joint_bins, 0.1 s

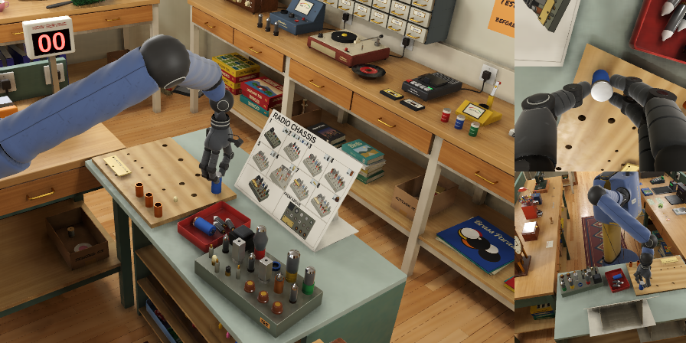R joints -17 123 -10 95 -58 30 -46, 593 -790 87, -3 2 -100, -87 49 3, 26, tips 0 -25 177, 15 24 179, -15 24 178. Torso joints 606. Base. Camera -1025 -982 1127, 85 3 -53, 8 -99 6

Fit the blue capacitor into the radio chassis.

129 128 127 128 128 128 128 18 128 134 126 128 123 127 128 124 127 128 128 128 128
